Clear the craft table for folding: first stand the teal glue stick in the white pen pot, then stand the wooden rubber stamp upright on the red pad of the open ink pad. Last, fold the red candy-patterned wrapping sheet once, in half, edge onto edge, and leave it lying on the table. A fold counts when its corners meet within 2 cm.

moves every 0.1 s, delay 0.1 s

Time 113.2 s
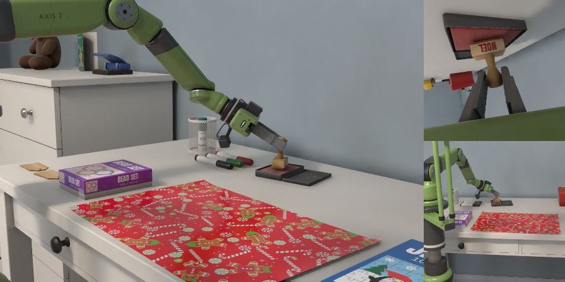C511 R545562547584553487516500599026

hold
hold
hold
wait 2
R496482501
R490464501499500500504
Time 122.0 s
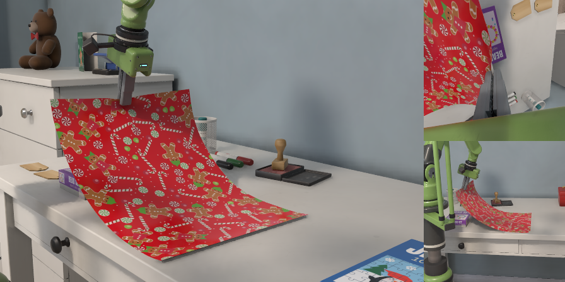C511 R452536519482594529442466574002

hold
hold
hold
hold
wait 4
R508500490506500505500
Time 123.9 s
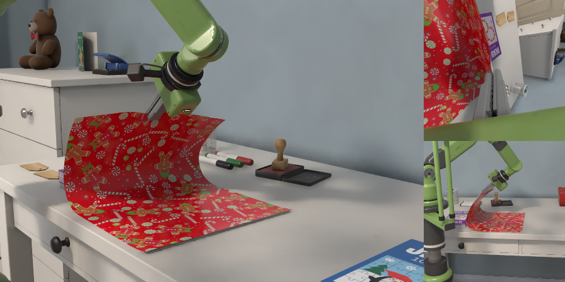C511 R469539498452560564463420547002

R525524470510500508500
R526527469504500503500
R527529468497500498500
R528529467491501493500
R527528468488501490500
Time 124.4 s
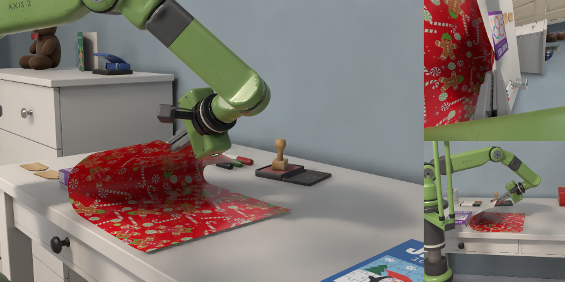C511 R481551483448550569468414539002

R519518478490500492500
hold
R503501498
hold
hold
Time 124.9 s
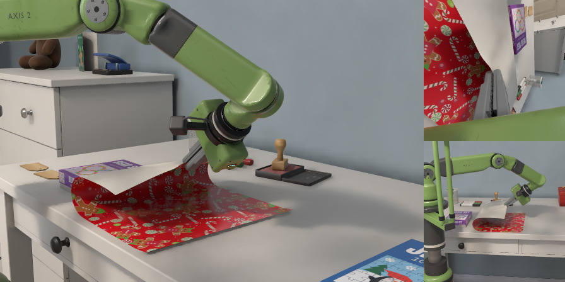C511 R487557476453561563462421548002

hold
hold
hold
hold
hold
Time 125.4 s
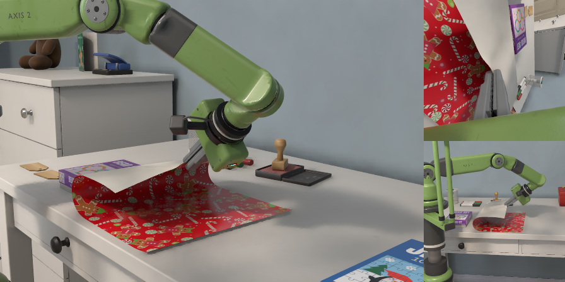C511 R487557476453562563462421548002

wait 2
R509505489495500495500
R518509477490500491500
R525512468486500488500
R526514468485500488500
R526517469485500488500
R525520470485500488500
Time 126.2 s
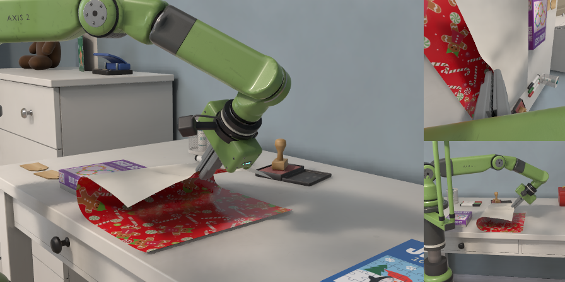C511 R494560466462576553452435559002

R525522470486501488500
R523521473487501489512
R516515481491500492500
R508507491495500496500
hold
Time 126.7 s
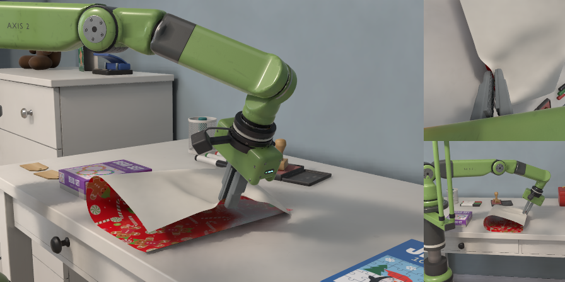C511 R505570453476590535443458571012

R501497500499500499518
R501487500497500498500
R500474500494500495500
R499465502492500494524
R493465509491500493500
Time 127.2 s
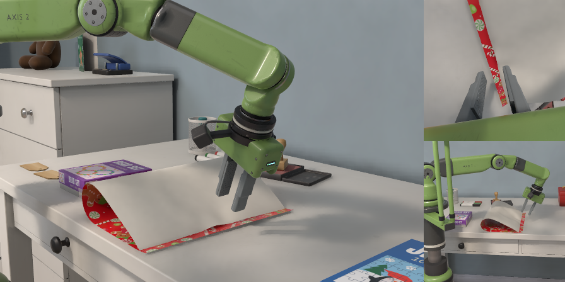C511 R505566452480593531442463573032

R486467517491500493540
R479467524491500492528
R476468528490500492500
R480477522493500494500
hold
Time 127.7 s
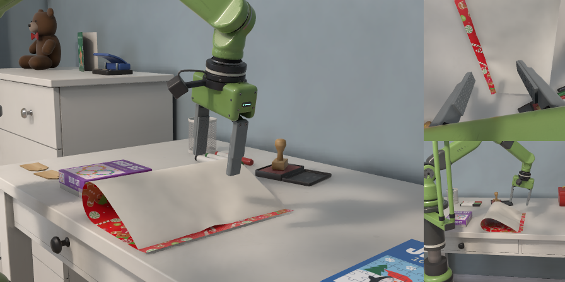C511 R499550460492598516439482577080

R496498503
R499501500500500501500
hold
R500501500
R499500502500502500504
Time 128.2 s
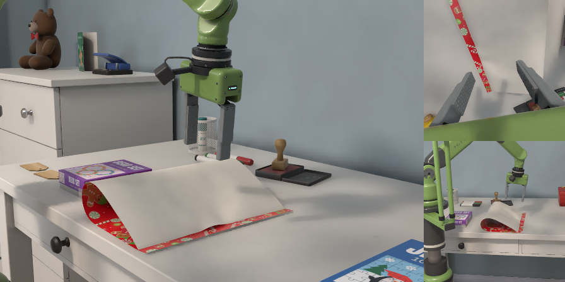C511 R496547463494599513438486577080

R496501506499509501500
R492501510498517501508
R491501512498521501500
R490500513498522501503
R491501512498522501500
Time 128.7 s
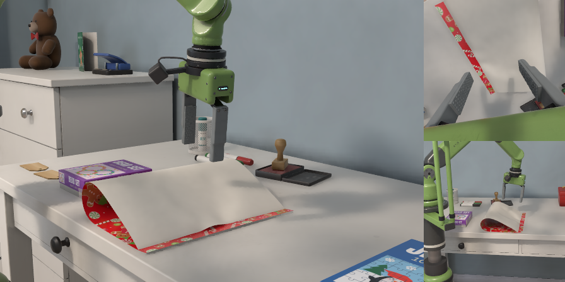C511 R494547466496599512453487587088

R490501513498522501504
R490501513498522500500
R490501513498522500500
R490501513498523501500
R489502513498522501505
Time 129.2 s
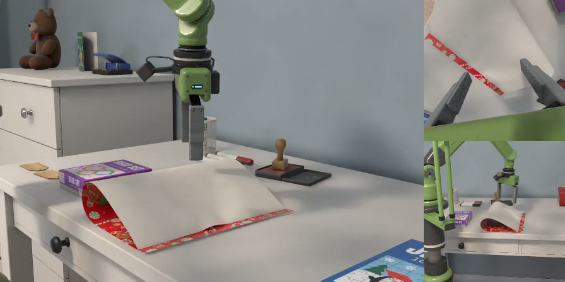C511 R489548472499600510487490599095

R489501513498522501500
R489502513498522501500
R490502513498522501500
R489503513498522501504
R488503514498522501500
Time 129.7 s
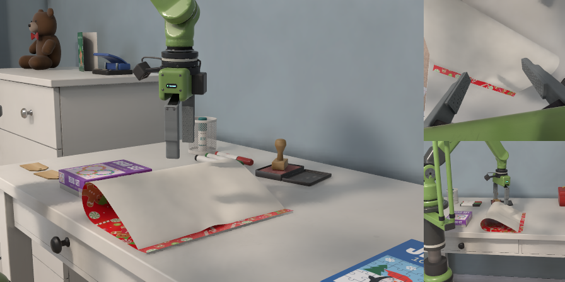C511 R484549478500600507523493597100

R488502514498522501500
R488503515498522501500
R487504515498522501500
R487505515498522501500
R488507514498522501500
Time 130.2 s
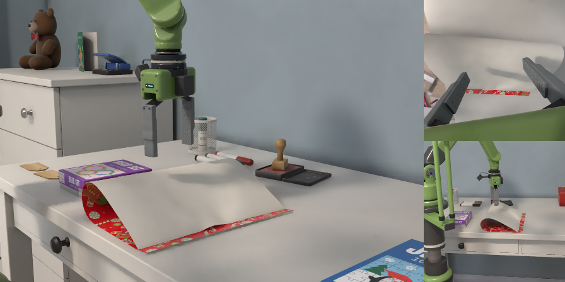C511 R479550485500600503556497583104

R489515513498521501500
R491525511498517500500
R494535506499510500500
R499539501
R504538495
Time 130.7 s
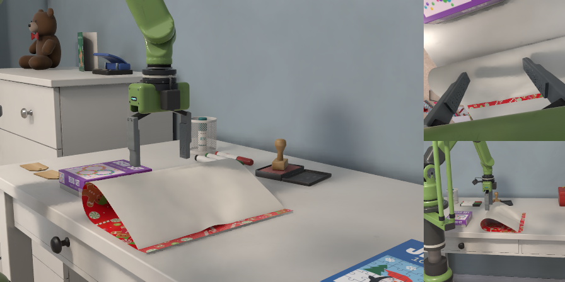C511 R474559491500600500578500563104

R507534492
R505531494
R501521498
R500496500
R500471500
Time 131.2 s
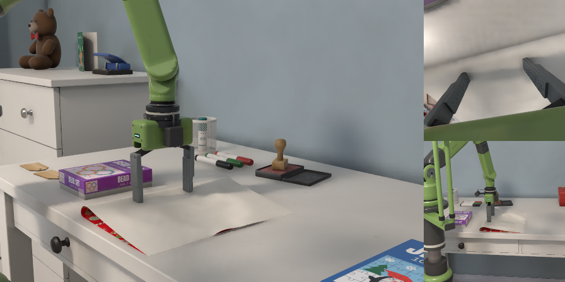C511 R476574489500600500578500563104

R500456500
R502455497
R508457490
R516460481
R523464471
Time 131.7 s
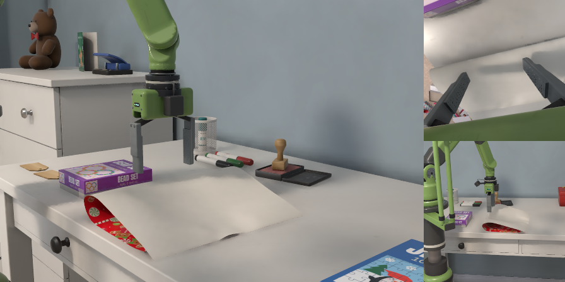C511 R477557488500600500578500563104

R528467466
R530469464
R529469464
R529469464
R526473468
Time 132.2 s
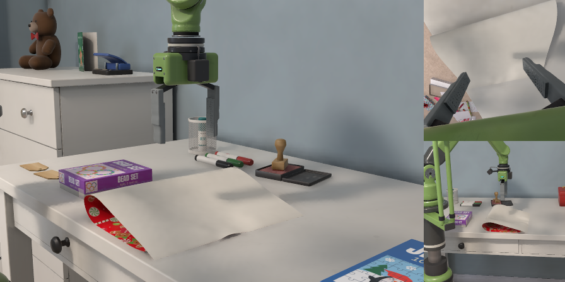C511 R489541472500600500578500563104

R517483480
hold
hold
R500500500
hold
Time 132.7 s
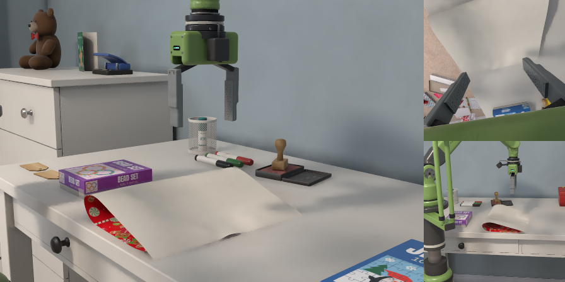C511 R496534464500600500578500563104

R494510509
R484524521
R475536532
R472539534
R472540534
R473539533
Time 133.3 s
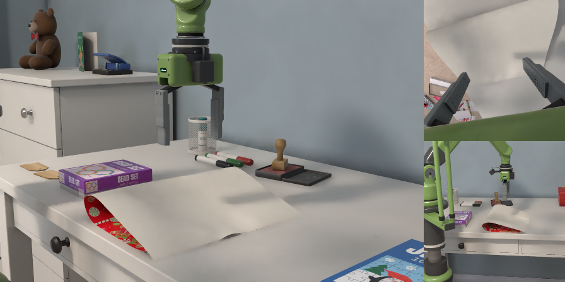C511 R488545474500600500578500563104

R477540528
R483540521
R488536514
R491527511
R492518510
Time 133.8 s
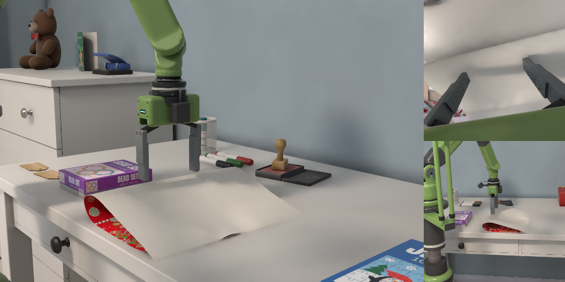C511 R479564485500600500578500563104

R491512511
R491509511
R491507511
R493505509
hold
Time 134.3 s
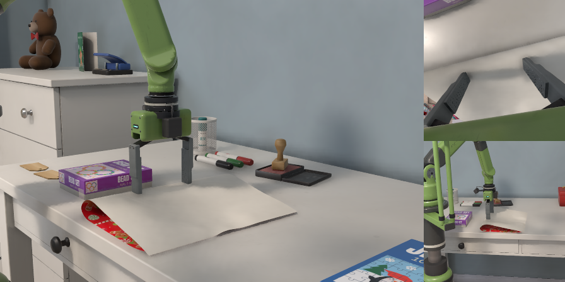C511 R475570490500600500578500563104

hold
hold
hold
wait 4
R500506500
R500511499
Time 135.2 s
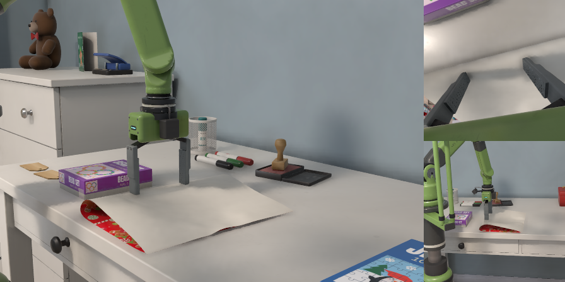C511 R474570492500600500578500563104

R499516499
R500514499
R500510500
R500502500
R500484500
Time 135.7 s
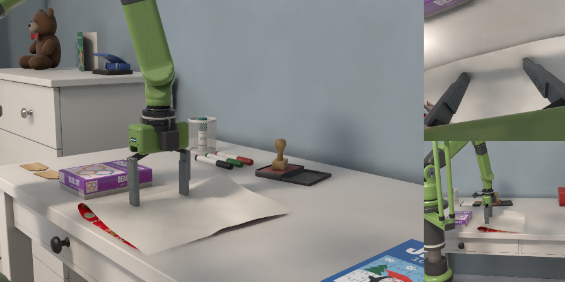C511 R474576491500600500578500563104

R500467500
R501456500
R501454500
R504455495
R510456488
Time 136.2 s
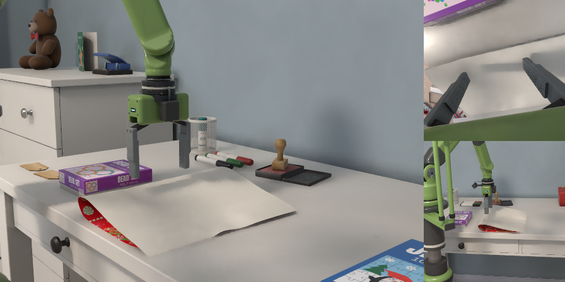C511 R474560491500600500578500563104

R518460478
R524463471
R527467467
R528467465
R528467465
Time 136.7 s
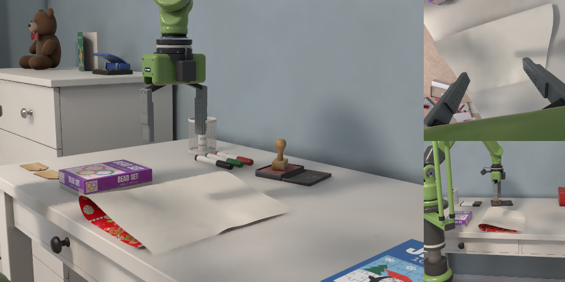C511 R483542480500600500578500563104

R526468467
R518478478
hold
hold
R500501500
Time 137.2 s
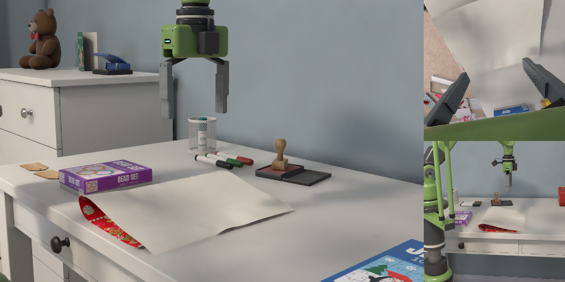C511 R492531469500600500578500563104

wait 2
R490517512
R481534524500499500500
R473546534
R474546534500498500500
R473546534
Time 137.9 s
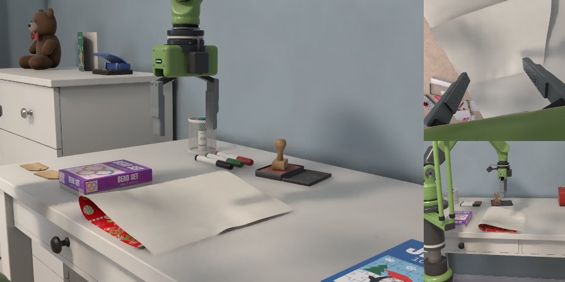C511 R486542476500600500577500563104

R474546532500498500500
R479546526
R485544518
R489535513
R489525511501501500500
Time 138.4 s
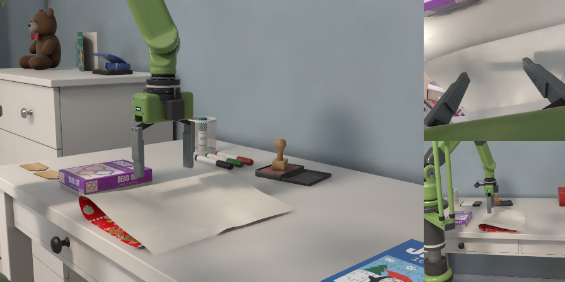C511 R476563490500600499576500565104

R490514511
R489510512500502500500
R489506514500502500500
R490505513
R493503508
